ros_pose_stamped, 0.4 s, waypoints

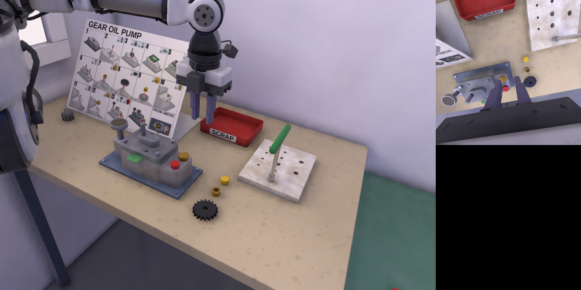R 643 -51 176, 1 -1 -100, 0 -100 1, 27. Base. Camera 124 -336 517, 74 34 -58, 46 -88 7
pose: {position: {x: 0.6425, y: -0.0506, z: 0.1759}, orientation: {x: 1.000, y: 0.001, z: 0.004, w: 0.003}}
gripper: {position: 0.0267}
base: {forward: 0.0000, left: 0.0000, turn_left: 0.000}

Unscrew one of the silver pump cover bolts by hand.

pose: {position: {x: 0.6242, y: 0.0159, z: 0.1285}, orientation: {x: 1.000, y: 0.001, z: 0.001, w: 0.000}}
gripper: {position: 0.0227}
